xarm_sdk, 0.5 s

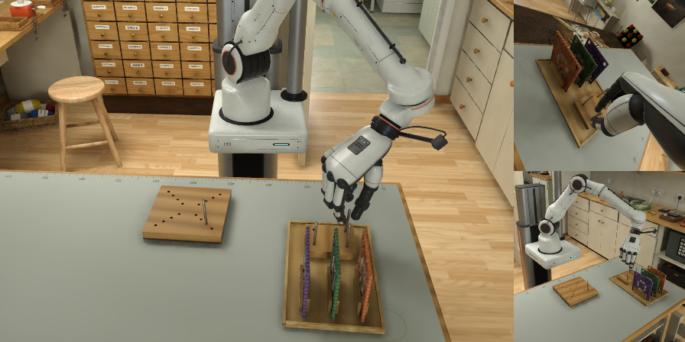R 605 239 77, 0 0 -100, 45 -89 0, 3, tips 21 49 177, 22 85 179, 9 62 101, -14 57 93, -30 55 83. Base. Camera 1461 37 772, -83 0 -56, 0 100 1
arm.set_servo_cartesian([605.2, 238.8, 77.0, 179.9, 0.0, 26.9])
arm.set_gripper_position(21)
arm.move_thumb(21.3, 48.6, 176.8)
arm.move_index(22.3, 84.6, 178.7)
arm.move_middle(9.4, 61.8, 100.6)
arm.move_ring(-14.1, 57.1, 92.5)
arm.move_little(-29.9, 55.1, 82.8)
base.move(0.0, 0.0, 0.0)

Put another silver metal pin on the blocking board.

arm.set_servo_cartesian([602.2, 237.7, 76.8, 179.9, 0.0, 26.9])
arm.move_thumb(21.5, 48.7, 176.8)
arm.move_index(21.7, 85.2, 178.9)
arm.move_middle(8.6, 61.7, 105.7)
arm.move_ring(-13.7, 56.7, 92.8)
arm.move_little(-30.1, 55.5, 83.9)
base.move(-0.1, -0.1, 0.0)
